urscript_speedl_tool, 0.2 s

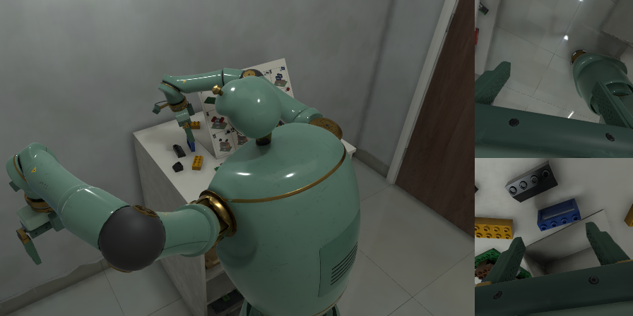R -168 848 1254, 25 97 6, -25 0 97, 82. L -366 672 562, 0 100 0, 68 0 73, 110. Base. Camera 926, 1 61 79, 100 -2 0

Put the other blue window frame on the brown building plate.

speedl(in_tool([0.004, 0.044, 0.039, -0.06, -0.04, -0.20]), a=5) # right
rq_move(65) # right
speedl(in_tool([0.000, 0.000, 0.000, 0.00, 0.00, 0.00]), a=5) # left
rq_move(0) # left
set_base([0.000, 0.000, 0.00])
